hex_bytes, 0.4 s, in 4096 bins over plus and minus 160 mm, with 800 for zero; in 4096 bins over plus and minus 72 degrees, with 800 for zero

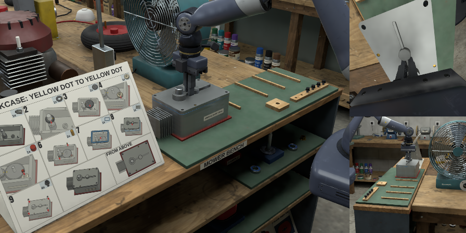R 45 532 1152, 0 100 0, 65 0 -76, 6. Base. Camera 653, 0 48 88, 100 0 0

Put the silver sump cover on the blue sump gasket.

80480B884800800800FFF800800800
